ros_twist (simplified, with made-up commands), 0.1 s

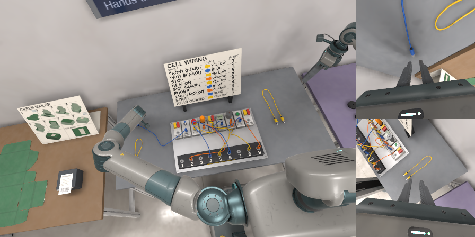R 602 -339 278, 0 30 -95, 71 -68 -21, 26. L 670 645 55, 33 43 -84, -80 60 -1, 26. Base. Camera 29 250 1163, 47 7 -88, -12 -98 -15

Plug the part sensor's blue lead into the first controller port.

right_twist: {linear: {x: 0.000, y: 0.000, z: 0.000}, angular: {x: 0.00, y: 0.00, z: 0.00}}
right_gripper: {position: 0.026}
left_twist: {linear: {x: -0.050, y: -0.104, z: 0.000}, angular: {x: 0.01, y: -0.01, z: 0.08}}
left_gripper: {position: 0.026}
cmd_vel: {linear: {x: 0.000, y: 0.000}, angular: {z: 0.00}}
